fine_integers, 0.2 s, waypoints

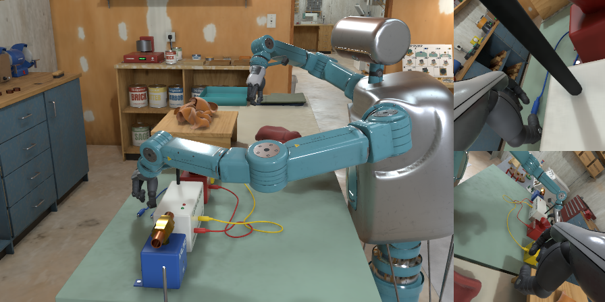R 481 -228 222, 0 0 -100, 21 98 0, 12, tips 17 27 106, 18 66 108, 6 43 74. L 716 249 36, 2 3 -100, -76 65 0, 13, tips 17 -27 106, 17 -67 108, 7 -44 74. Camera 262 1313 570, 20 -93 -32, -98 -20 0
48118,-22813,22210,-3361,-31196,-72,1245,1742,2727,10623,1756,6616,10791,637,4328,7421,71562,24920,3574,-12996,28228,305,1300,1722,-2738,10590,1719,-6694,10794,655,-4383,7421

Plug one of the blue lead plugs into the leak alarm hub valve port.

48122,-22811,22218,-3364,-31198,-67,1274,1734,2710,10623,1774,6593,10775,637,4339,7355,69956,24131,1516,-12993,28247,264,1247,1711,-2709,10613,1698,-6675,10792,655,-4388,7437
